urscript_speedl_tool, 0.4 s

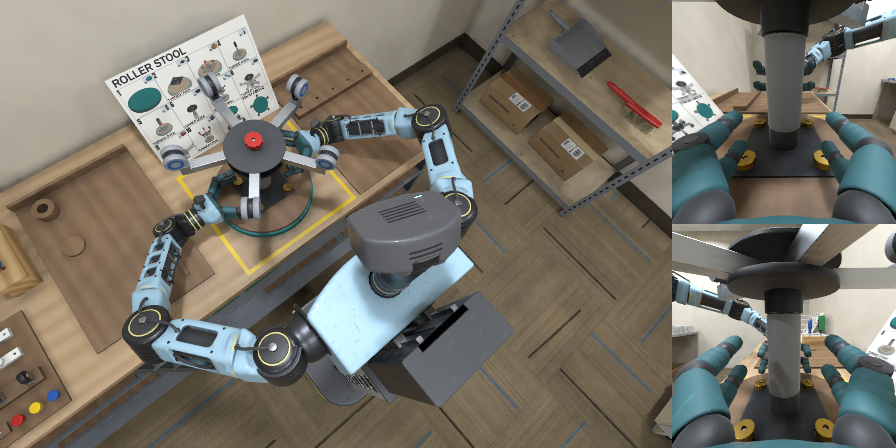R -79 923 543, -75 -24 -61, -63 0 78, 85, tips 18 -51 131, 19 51 131, -19 51 131, -19 -51 131. L -181 975 462, 78 0 63, 63 0 -78, 86, tips 18 51 131, 19 -51 131, -19 -51 131, -19 51 131. Base. Camera 1861, 8 93 35, 100 -9 0

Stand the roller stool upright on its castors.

speedl(in_tool([0.005, 0.001, 0.090, 0.00, 0.00, 0.00]), a=5) # right
rq_move(60) # right
set_thumb([0.000, 0.000, 0.000]) # right
set_index([0.000, 0.000, 0.000]) # right
set_middle([0.000, 0.000, 0.000]) # right
set_ring([0.000, 0.000, 0.000]) # right
speedl(in_tool([0.004, 0.000, 0.089, 0.00, 0.00, 0.00]), a=5) # left
rq_move(58) # left
set_thumb([0.000, 0.000, 0.000]) # left
set_index([0.000, 0.000, 0.000]) # left
set_middle([0.000, 0.000, 0.000]) # left
set_ring([0.000, 0.000, 0.000]) # left
set_base([0.000, 0.000, 0.000])
